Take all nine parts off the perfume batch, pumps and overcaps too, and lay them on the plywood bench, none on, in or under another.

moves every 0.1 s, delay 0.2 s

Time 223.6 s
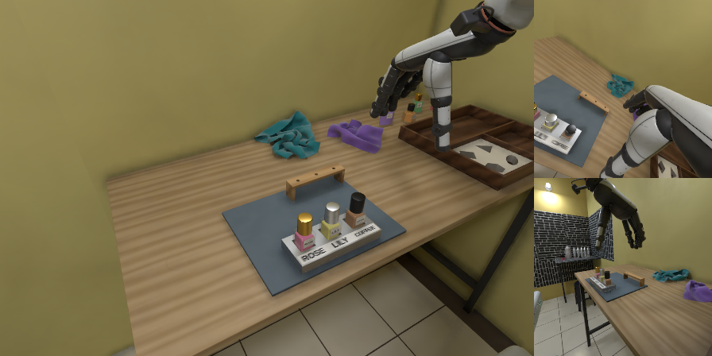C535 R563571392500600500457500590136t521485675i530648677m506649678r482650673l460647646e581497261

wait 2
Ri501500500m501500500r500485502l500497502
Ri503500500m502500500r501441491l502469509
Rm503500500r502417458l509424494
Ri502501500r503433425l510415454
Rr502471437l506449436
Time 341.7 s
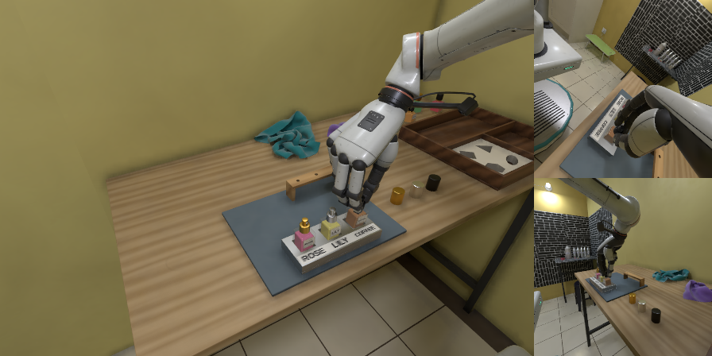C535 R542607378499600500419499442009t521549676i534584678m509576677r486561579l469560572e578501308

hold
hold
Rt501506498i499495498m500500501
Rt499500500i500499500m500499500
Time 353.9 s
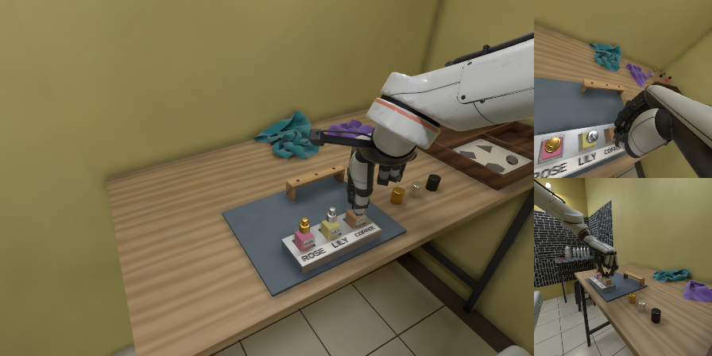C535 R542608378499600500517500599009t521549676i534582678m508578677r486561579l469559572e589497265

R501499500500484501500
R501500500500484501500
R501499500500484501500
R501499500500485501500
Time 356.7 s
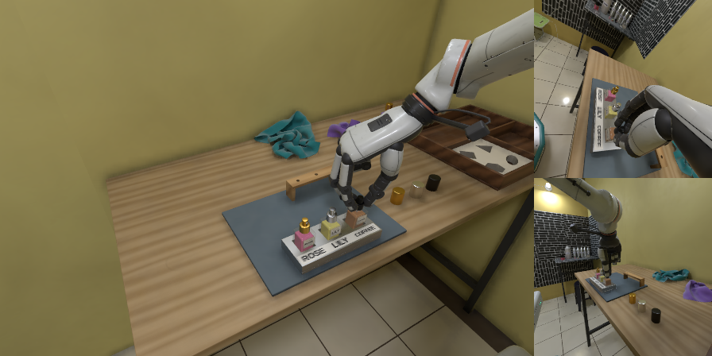C535 R542607378499600500400500498009t520550676i534582678m508578677r486562579l469559572e581496291

R500500500499483500500
R500499499499484500500t502516495i498487496m500496499
R500499499499484500500
R500499499499483500500
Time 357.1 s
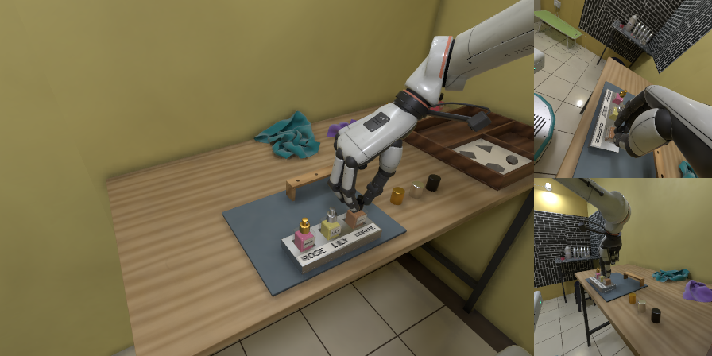C535 R542607378499600501404499473009t520550676i534582678m508578677r486562579l469559572e580498298

R500499500499483499500
R500499500499487499500
R500499500499490500500
R500499499500494500500
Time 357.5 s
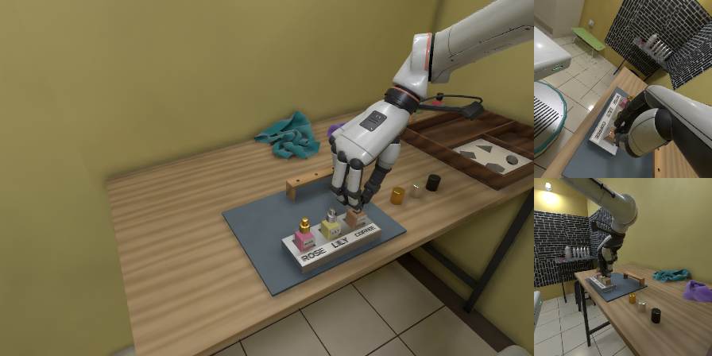C535 R542607378499600500413499450009t520550676i534582679m508578678r486562579l469559572e579500305

hold
hold
hold
hold
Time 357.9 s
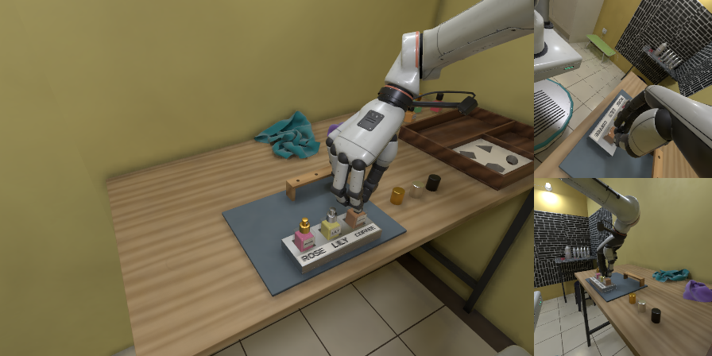C535 R542607378499600500419500442009t520550676i534582679m508578678r486562579l469559572e578501307

hold
hold
R501499498
hold
Rt503516495i497487495
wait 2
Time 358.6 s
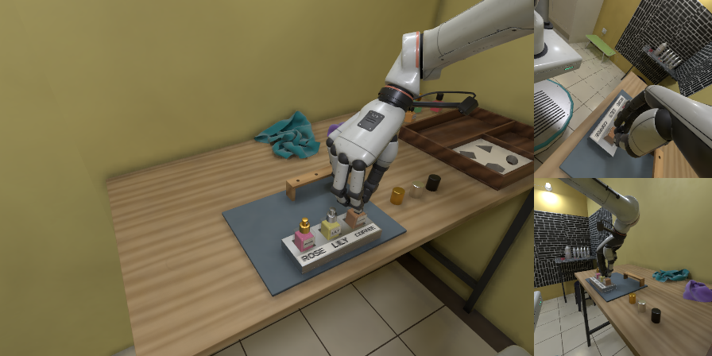C535 R542607378499600500419500442009t520550676i534582679m508578678r486562579l469559572e578501307

R500498500
R500496500
R501496500
hold
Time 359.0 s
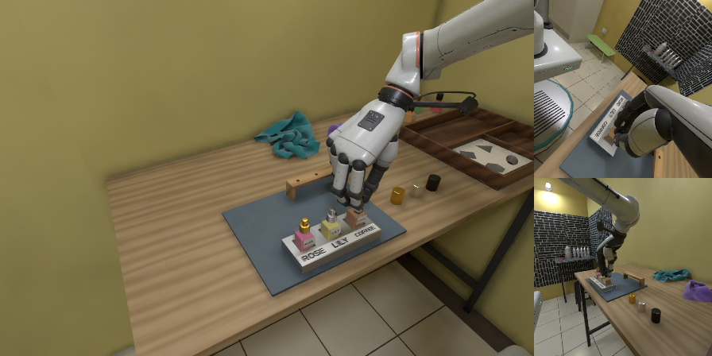C535 R542606378499600500419500442009t520550676i534582678m508578678r486562579l469559572e578501307

hold
hold
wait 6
Rt504516495i497486495
hold
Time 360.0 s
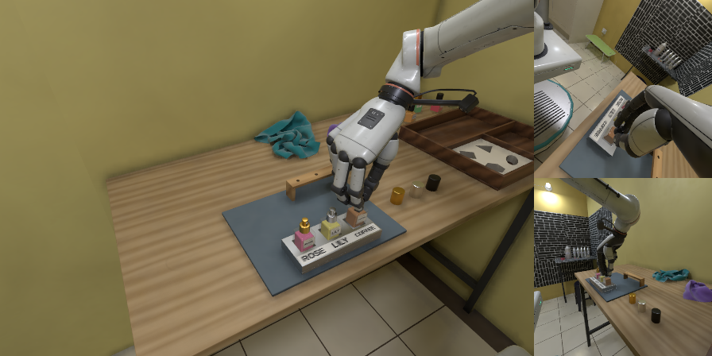C535 R542606378499600500419500442009t520550676i534582678m508578678r486562579l469559572e578501307

hold
hold
R500500499
R500501499
R501503499
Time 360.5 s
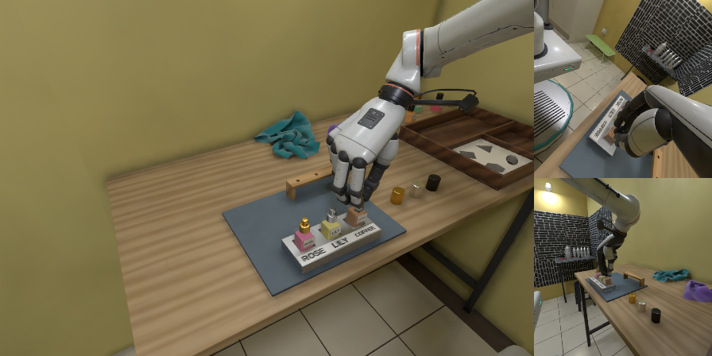C535 R542606378499600500419500442009t521549676i535582678m508578678r486562579l469559572e578501307

R501503499
R501502499
R500501499
hold
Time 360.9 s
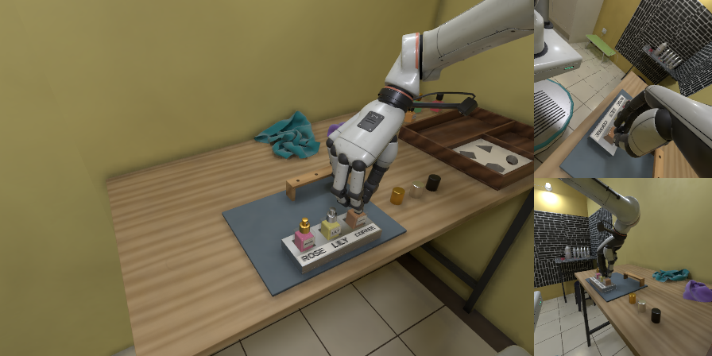C535 R542607378499600500419500442009t521549676i535582678m508578677r486562579l469559572e578501308

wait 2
Rt502508497i498493497m500498499
Rt500499500i500499500m500499500
Ri500501500m500501500
Rt500499500i500502500m500502500
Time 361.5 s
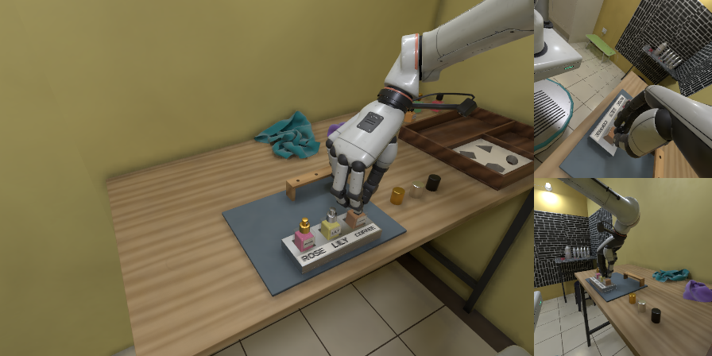C535 R542607378499600500419500442010t521549676i534582678m508578677r486562579l469559572e578501308

Rt500499500i500502500m500503500
Rt500498500i500503500m500504500
Rt501493500i499508499m500512500r500497504l501498504
Rt501495500i499506499m501513500r500498504l500498504
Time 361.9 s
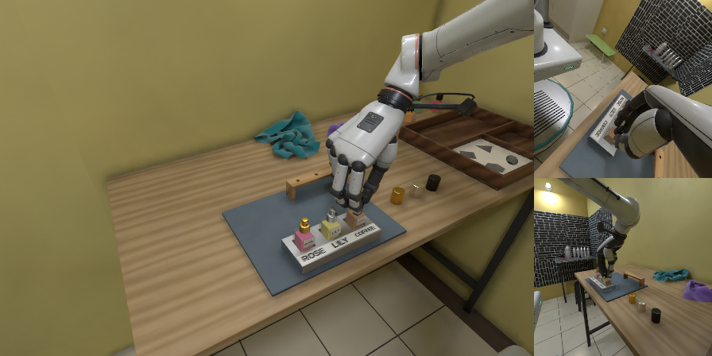C535 R542607378500600500419500442015t520547676i535585679m508580677r486562579l469559572e578501308

Rt501498501m501507501r500497509l501497505
Rt500501500r500499506l501498507
Rt500501500m500498500
Rr500500503l500500505
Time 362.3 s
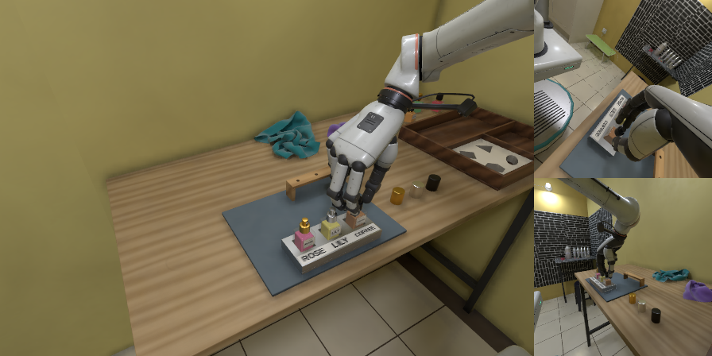C535 R542607378500600500419500442029t521542677i534591678m509592678r486558587l469556578e578501308

Rr500500503
Rr500500503
Rr500499502
R501499499500502500500r500499502l501500501
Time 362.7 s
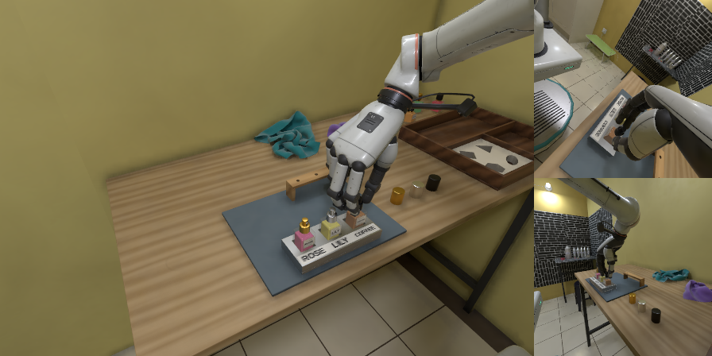C535 R542607378500600500419500442027t521543677i534591678m509591678r486558592l469555584e578501308

R501500499500505500500
R500500500500510500500
R500499500500514500500
R501499499500516500500
R501499499500516500500
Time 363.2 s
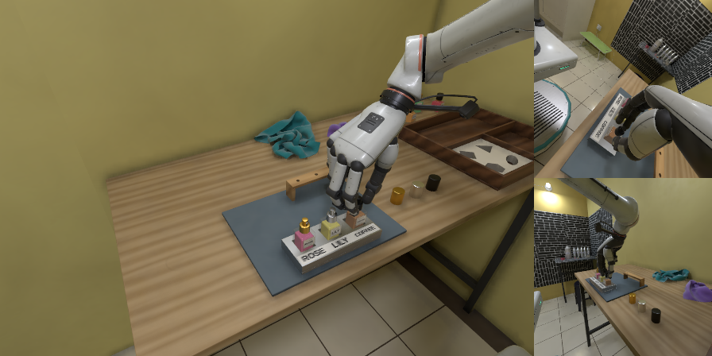C535 R542608378500600500414500449027t521543677i534591678m509591678r486557594l470555585e578500306

R501499499501516501500
R501499499501517501500
R501499499501517500500
R501499499500517500500
